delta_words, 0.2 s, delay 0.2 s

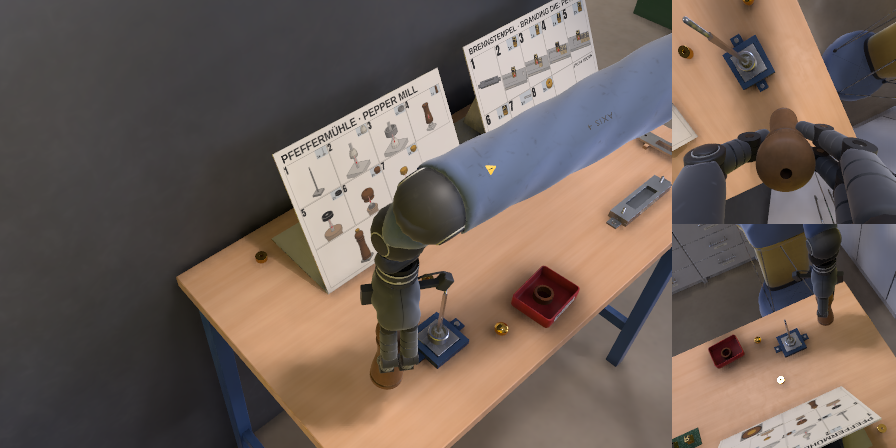R 74 888 568, 0 100 0, 14 0 -99, 29, tips 0 -28 176, 15 24 178, -15 24 178. Base. Camera 1034, -1 73 68, 100 1 0

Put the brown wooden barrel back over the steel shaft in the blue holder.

R right 7 up 83 away 8 tipaway 0 close 15t500518494i500485495m500485495 B500500500
